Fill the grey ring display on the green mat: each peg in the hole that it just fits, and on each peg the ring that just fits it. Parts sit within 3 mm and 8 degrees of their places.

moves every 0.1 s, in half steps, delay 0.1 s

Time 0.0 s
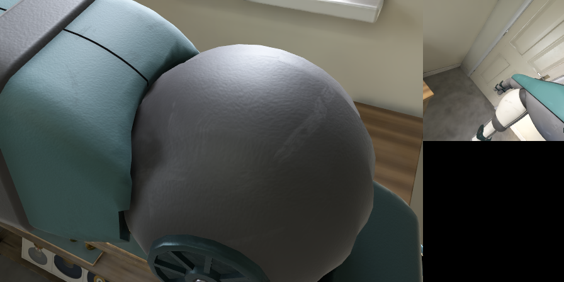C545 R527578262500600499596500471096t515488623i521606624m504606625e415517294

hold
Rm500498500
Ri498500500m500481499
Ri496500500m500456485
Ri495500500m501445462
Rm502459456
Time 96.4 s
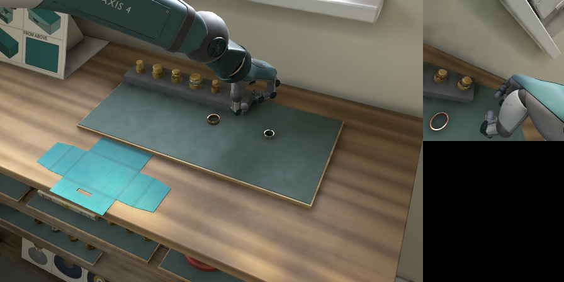C545 R512633400500600500584500555019t517523606i517571608m506544574e429534339

R520532473500504498500
R507528488
R503518495500500500500
R501508498
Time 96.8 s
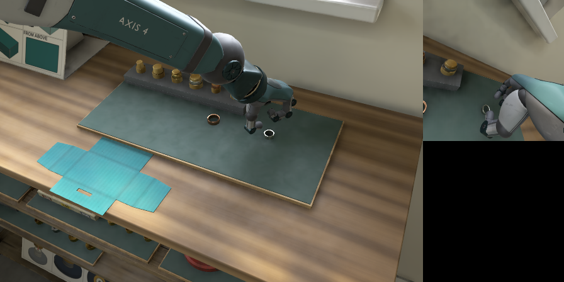C545 R519639391500600500587500549019t517523606i517571608m506544574e433536337

hold
hold
hold
R502514500500500500500
R502526500
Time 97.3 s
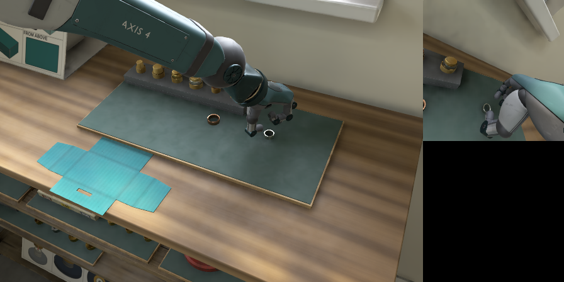C545 R520640391500600500587500549019t517523606i517571608m506544574e434537338

R502530500
R502524500
R500516500
R500508500
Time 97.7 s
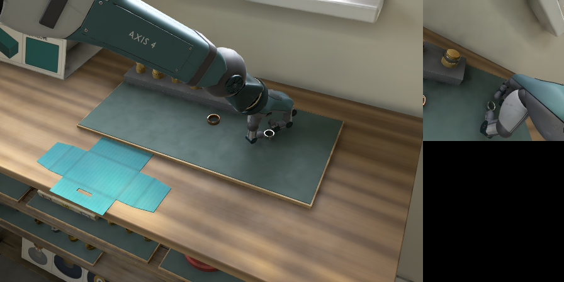C545 R520645391500600500587500549019t517523606i517571608m506544574e436540339

R500504500
hold
hold
hold
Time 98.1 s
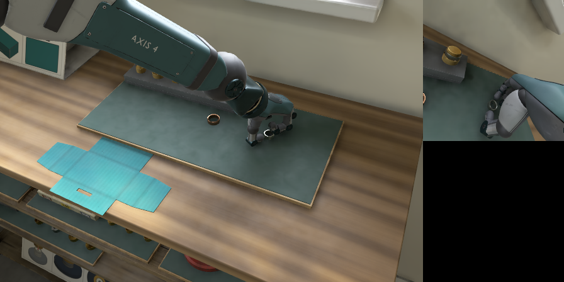C545 R520647391500600500587500549019t517523606i517571608m506544574e436540339

Rt501505500i501495500
R498500500
Ri501495500
Rt500502500i500495500
Ri500495500
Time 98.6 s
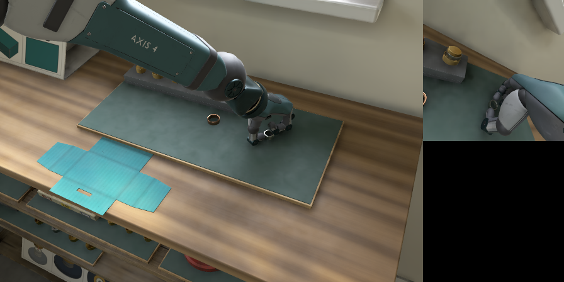C545 R520647391500600500587500549012t518528606i518566608m506544574e436540339

Rt500502500i500495500
Rt500503500i501495500
Rt500499500i500499499
Rt500501499i500497498m500500499
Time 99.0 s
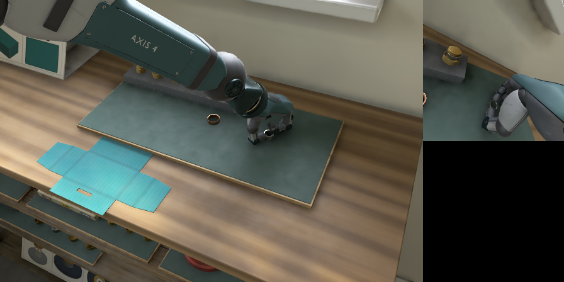C545 R520647391500600500587500549008t517529607i518562609m506544574e436540339

Rt500502498m501500497
Rt501504498i501496498
R500490498t500503499m500500497
R498474499i501496499m500500497
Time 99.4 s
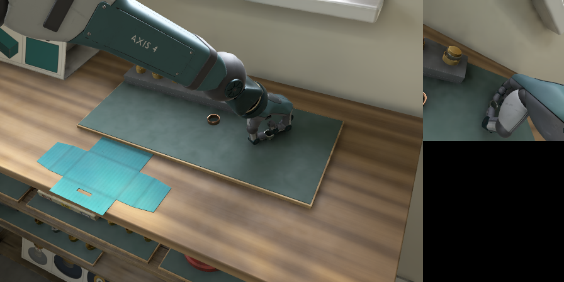C545 R520647391500600500587500549008t518530606i518561608m507544571e436540339

R491446504500498500500m500500497
R480422513500496500500m500500497
R458426530500492500500m500500497
R434452550500486500500
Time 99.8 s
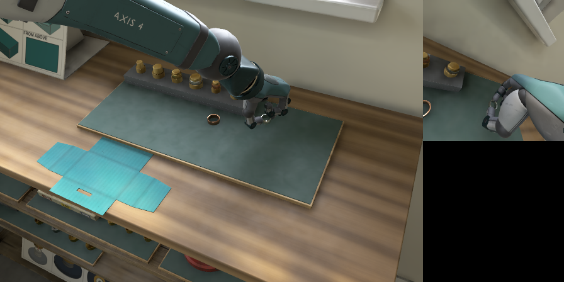C545 R518637392500600500586500551007t518531606i518562608m507544568e432535337

R417482565498482500500m500501499
R410498570500480502500m500501499
R408504573500480502500
R409506575500480502500
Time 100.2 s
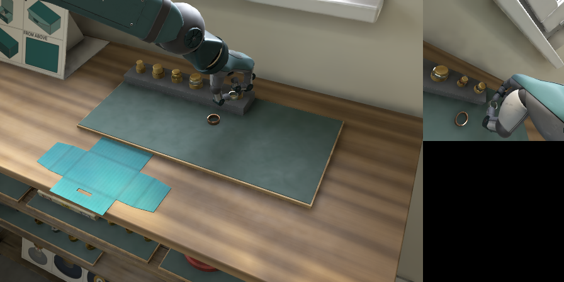C545 R500631405501600500579500562008t518531606i518562608m506545565e423529339

R409504575500480500500
R409500575500480500500
R409500575500480500500
R409502575500480502500
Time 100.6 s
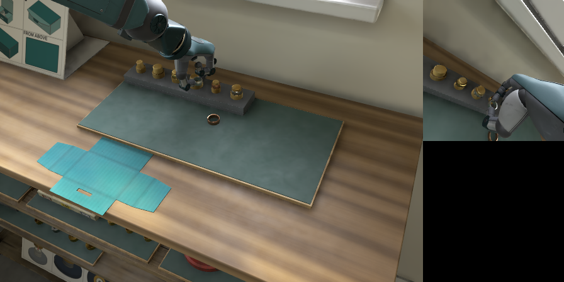C545 R482631420500600500569500572008t518531606i518562608m506545565e416527344

R407500575500478502500
R407498575500478500500
R408498571500480500500
R411498568500480500500
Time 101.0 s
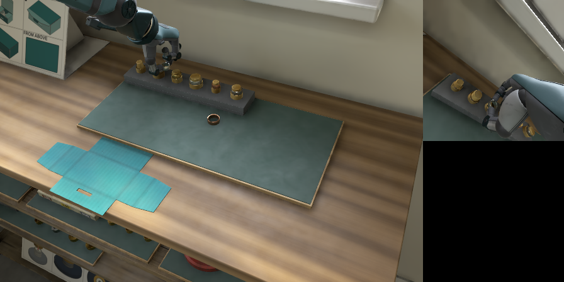C545 R464631435500600500557500582008t518531606i518562608m506545565e410527350

R425500557500484500500
R445504544500488500500
R467508526
R485510514
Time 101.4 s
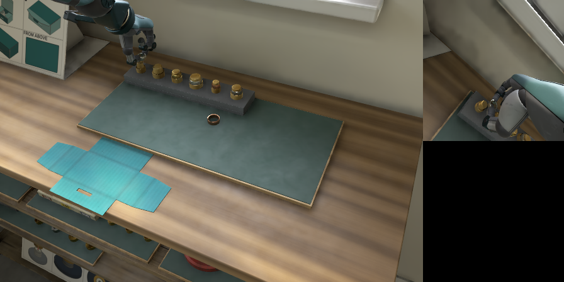C545 R450632445500600499548500588008t518531606i518562608m506545565e405528354

R495508505
R498504500500500500500
R500500500
hold
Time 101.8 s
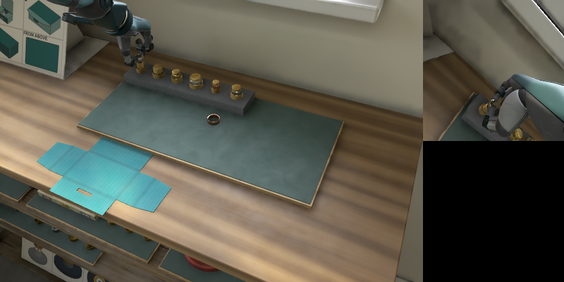C545 R449633446500600500548500588008t518531606i518562608m506545565e405529356

hold
R500502500
R500506498
R500510498
R500512500
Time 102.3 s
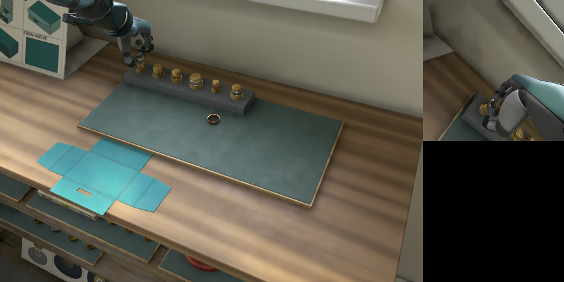C545 R449634446500600500547500588008t518531606i518562608m506545565e405530356

R500510500
R500508500
hold
hold
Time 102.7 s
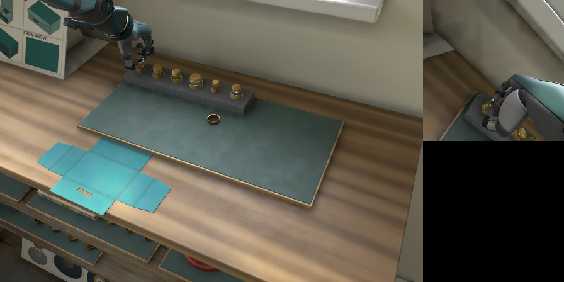C545 R449636446500600500547500588008t518531606i518562608m506545565e405530357

hold
R500504500
R500510500
R500512500
R500512498
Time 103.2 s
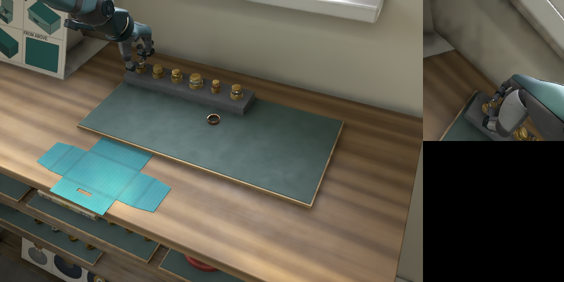C545 R449637446500600500547500588008t518531606i518562608m506545565e406531357

R500508498
R500506500
hold
hold
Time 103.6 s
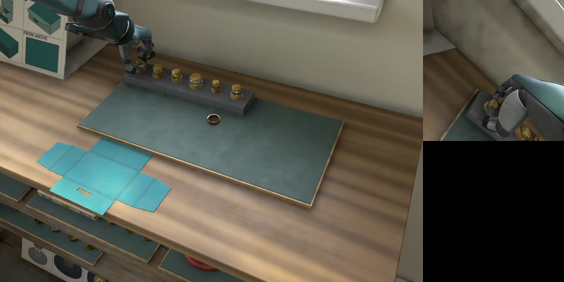C545 R449639446500600500547500588008t518531606i518562608m506545565e406531358

R500502498t500501499i500496498
Rt500501500i500499500
Rt500499500i500501500
R502498500t500496501i500503500
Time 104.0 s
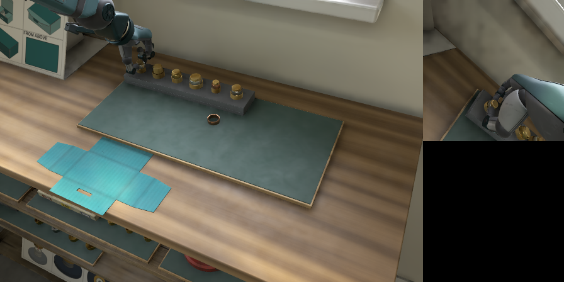C545 R449639446500600500547500588008t518531606i518562608m506545565e406531358

R503484497t500494501i500505500
R506466492500502500500t498484503i498518500m500499504
R522454470502506500500t497483510i497523513m500500506
R539452446500512500500t498481516i498520517m500499507
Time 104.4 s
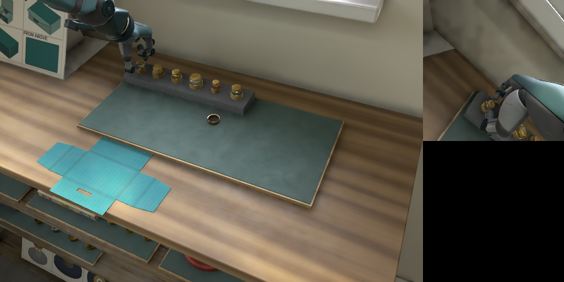C545 R450635445500600500548500588019t518523608i518570609m506544566e405530356

R554468422500516500500t500487513m500500505
R563486409500520500500t500491507i500504505
R570498404500522500500i500502501m500500502
R571498401498522500500t501498500
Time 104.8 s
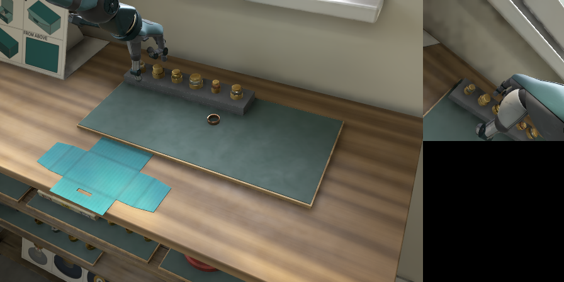C545 R460629431500600501557499582050t516503624i515591625m506544573e406524346

R573498399498522500500t500499500
R570500397498522500500t499500500
R569510402500522500500t499500500
R563518411500520500500
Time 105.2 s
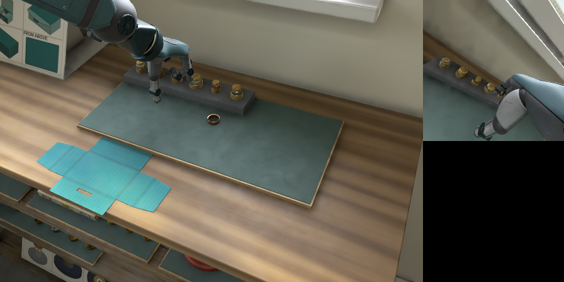C545 R472628413500600500568500573052t516501624i515592626m506543574e409520338

R545532436500514500500
R526540463500508500500
R512534483
R506520492
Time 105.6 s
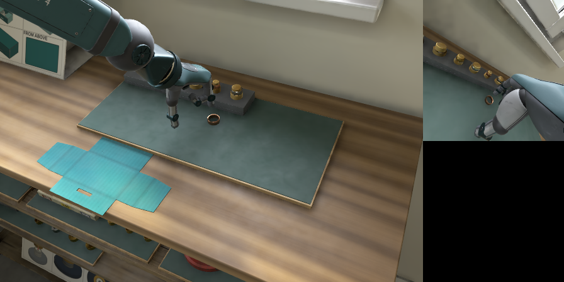C545 R482634398500600500577500564052t515501624i515592626m506543574e413521335

R501508498
hold
hold
R500500500500500500500
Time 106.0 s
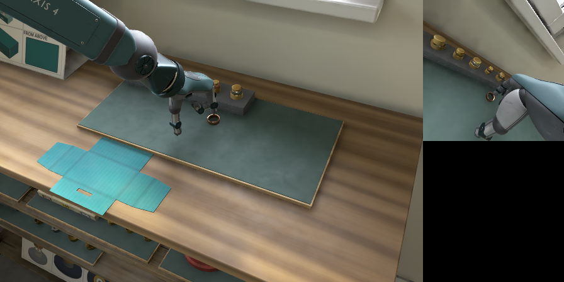C545 R483637397500600500577500563052t515501624i515592626m506543574e415522336

R500502500
R500508500
R498514500
R498520500
R498522500
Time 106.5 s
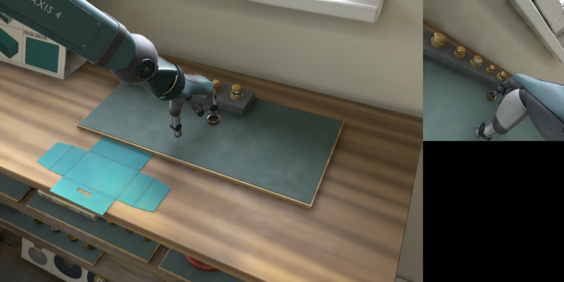C545 R483639397500600500577500563052t515501624i515592626m506543574e415523337

R500516500
R500508498
R496502491
R492502483500502500500
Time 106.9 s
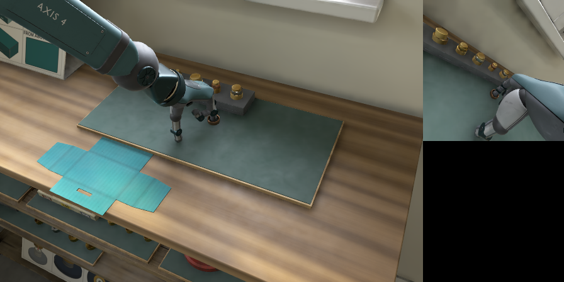C545 R483642397500600500577500563052t515501624i515592626m506543574e417524338

R491500478
R492500475500502500500
R496500482500502500500
R498498492
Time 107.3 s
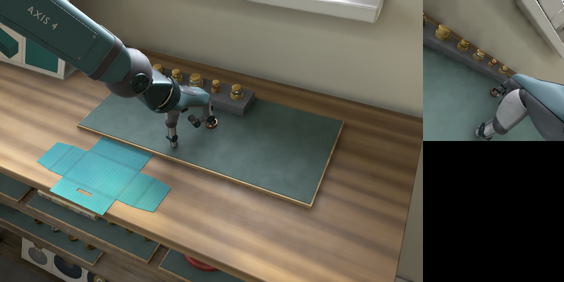C545 R481642392500600500578500562052t515501624i515592626m506543574e416523336

R500490500
R500482502
R502474501
R502474501
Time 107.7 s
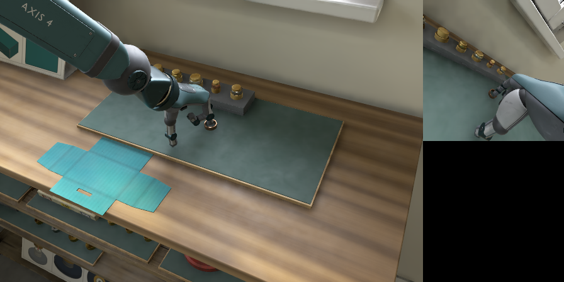C545 R481640392500600500579500562052t515501624i515592626m506543574e415522335

R500480500
R500490500
hold
R500498500
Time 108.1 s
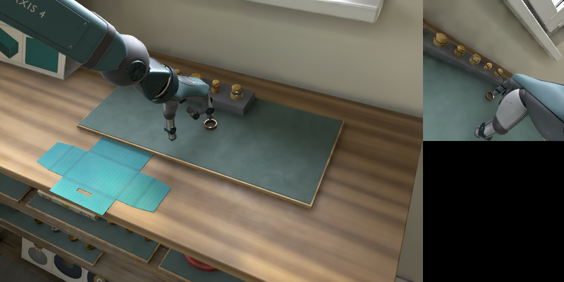C545 R481636392500600500579500562052t515501624i515592626m506543574e413520333

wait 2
R508498508t500503499i500496498
R520498516t500508494i500489486
R533502527t500511486i500487482
R540508532t500510484i501490486
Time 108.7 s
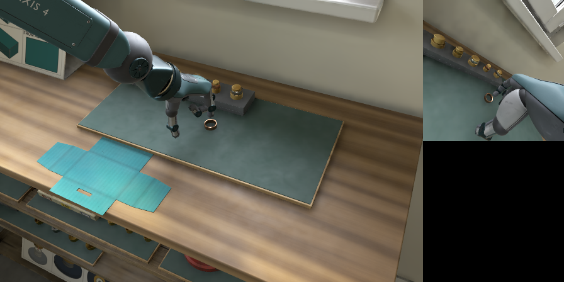C545 R483636394500600500578500562044t515505623i515586622m506543574e414521334

R537514528t501510488i501492494
R525518519t500505494i500497499
R512516509t500503498i500497500
R505512503i500499500
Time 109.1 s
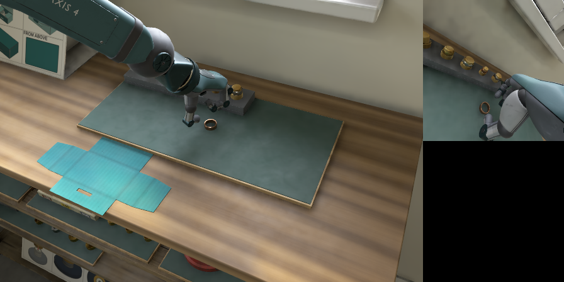C545 R489638399500600500578500562027t516517608i516574608m506543574e419526338

R500508500t500503499i500496499m500500499
Rt501503500i500499500m499500500
R500500500t500502499i500497499m500500499
Rt501501500i500501500m500500501
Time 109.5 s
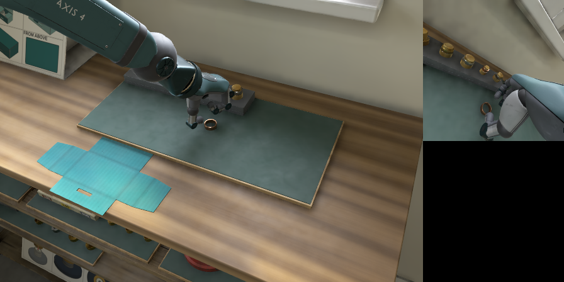C545 R490640400500600500578500562022t516521606i517571607m506544574e420527339

hold
hold
R500512500
R500524500
R500530502
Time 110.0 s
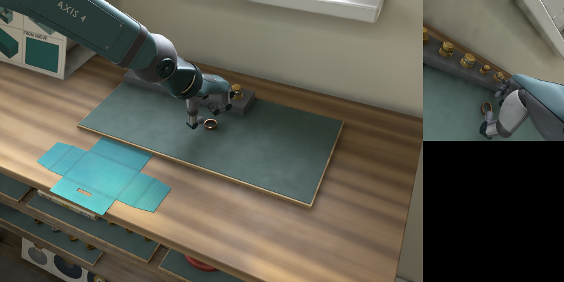C545 R490641400500600500578500562021t517522606i517572607m506543575e420527339

R500524502
R500516500
R500510498
hold
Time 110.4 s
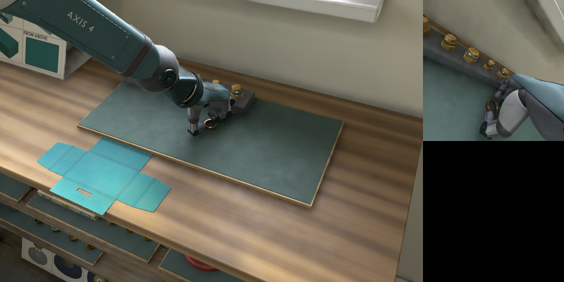C545 R491646400500600500578500562021t517522606i517572607m506543575e422530341

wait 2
R500502500t500505500i500495500
R500504498
R500504498
Ri500495500
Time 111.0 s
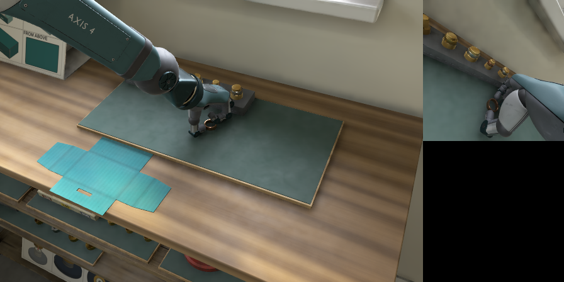C545 R490647400500600500578500562016t517525606i517568607m506543575e423530341

hold
Rt500502500i500495500
Rt500499500i500499500m500500499
Rt500502499i500498499m500500497
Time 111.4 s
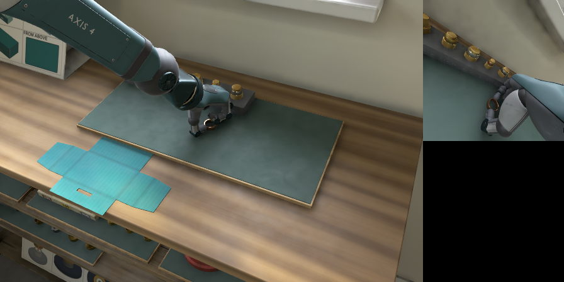C545 R491647400500600500579500562013t517526606i517565608m506543575e423530341

hold
R500502500t501504499i501496499m500500497
R500498500t500503499m500500497
R500486500m500500497
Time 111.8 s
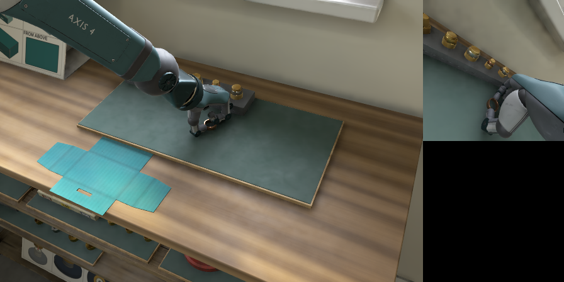C545 R490647400500600500579500562012t517527606i518565607m506544572e423530341

R500468502m500500497
R496440509500498500500t500501500i500497499m500500497
R489424521500496500500
R470434546500490500500
